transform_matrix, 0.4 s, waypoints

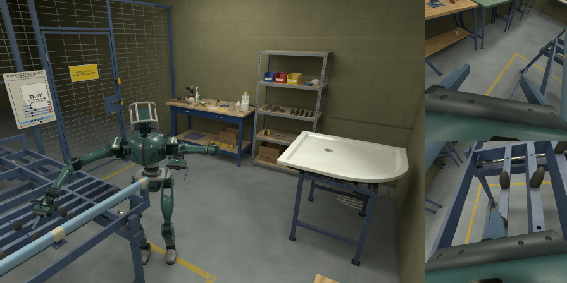R 693 -522 104, 74 -21 -64, -29 -96 -2, 0. L 493 278 319, 85 -9 -52, -10 -99 1, 110. Base. Camera 1939 493 1141, -93 1 -37, 1 100 0
right matrix: 0.611 -0.292 0.735 0.693 -0.199 -0.956 -0.215 -0.522 0.766 -0.015 -0.643 0.104; gripper: 0.000
left matrix: 0.521 -0.103 0.847 0.493 -0.045 -0.995 -0.093 0.278 0.852 0.010 -0.523 0.319; gripper: 0.110
base: 0.000 0.000 0.000

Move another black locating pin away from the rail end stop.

right matrix: 0.610 -0.294 0.736 0.679 -0.194 -0.956 -0.221 -0.518 0.768 -0.008 -0.640 0.100; gripper: 0.024
left matrix: 0.521 -0.103 0.847 0.492 -0.046 -0.995 -0.093 0.278 0.852 0.010 -0.523 0.320
